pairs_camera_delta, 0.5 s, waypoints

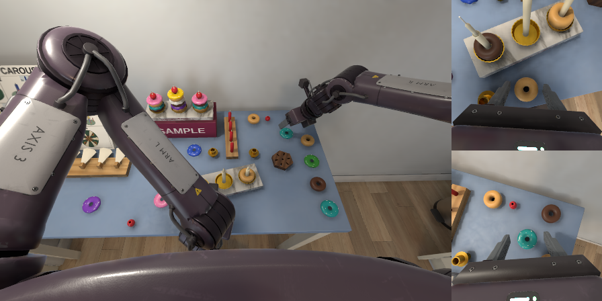R 249 -108 746, -17 18 97, 91 -34 23, 70. L -26 200 589, 12 16 98, 96 22 -15, 68. Base. Head -2 56. Camera 626, 0 -55 -83

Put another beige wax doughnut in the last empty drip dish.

R: position x=+0 y=+0 z=+0 | L: position x=+0 y=+4 z=+5 rotation rx=+0.0 ry=+0.1 rz=+0.0 grip=-4 | base forward=+0 left=+0 turn_left=+0.0
